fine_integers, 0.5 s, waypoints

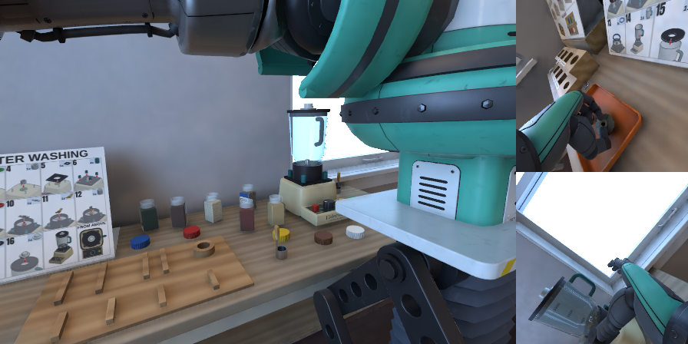R 419 -271 252, 57 82 0, 82 -57 0, 96, tips 15 -33 109, 21 127 110, 4 127 112, -12 127 108, -30 122 87. L 272 762 -2, 0 0 -100, -31 -95 0, 6, tips 16 -29 107, 19 -56 108, 6 -45 64, -10 -42 58, -22 -41 52. Base. Camera -214 372 343, 90 -36 -24, -38 -92 -3
41868,-27129,25217,-16372,-8647,-16396,9600,1492,-3313,10949,2092,12666,11012,427,12701,11156,-1233,12720,10765,-2977,12245,8664,27163,76191,-167,-31024,4924,65,630,1631,-2932,10693,1891,-5639,10812,647,-4485,6410,-1039,-4175,5768,-2167,-4092,5238,0,0,0

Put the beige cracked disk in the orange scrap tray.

41877,-27141,25210,-16372,-8644,-16395,9600,1561,-3321,10947,2098,12693,10948,434,12640,11186,-1224,12703,10773,-2980,12249,8672,27127,76248,-319,-31017,4920,68,0,1560,-3120,10523,1973,-5201,10559,647,-4487,6401,-1056,-4195,5751,-2105,-4006,5298,-3,2,0
